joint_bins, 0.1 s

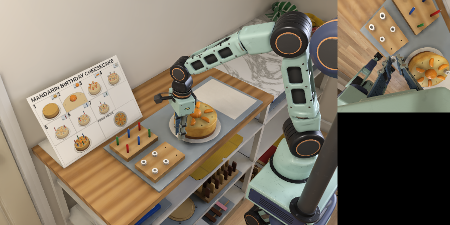R joints -42 14 -23 116 7 51 -50, 411 147 144, 0 0 -100, 90 -43 0, 18. Torso joints 380. Base. Camera -165 855 1016, 51 -57 -65, -74 -67 1

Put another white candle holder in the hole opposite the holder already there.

136 124 125 131 127 129 118 16 128 128 128 128
